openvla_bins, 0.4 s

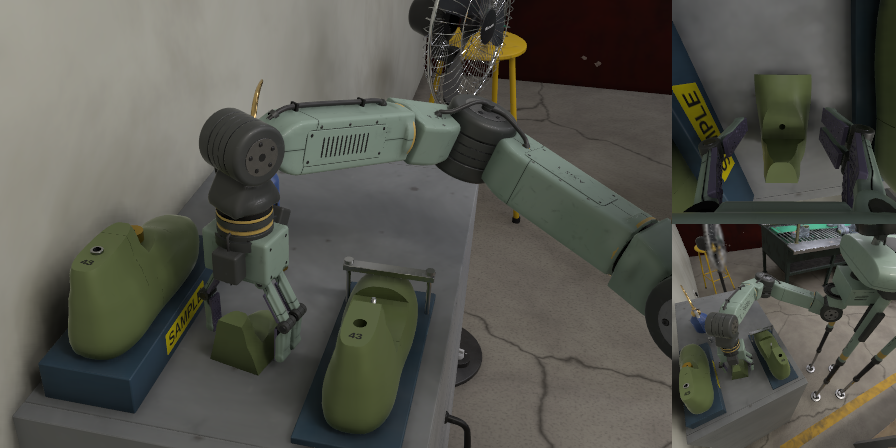R -104 130 985, -2 86 51, 90 24 -37, 90. Base. Camera 1539, 2 -86 -51

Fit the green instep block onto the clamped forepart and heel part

128 132 130 128 128 128 93 128 128 128
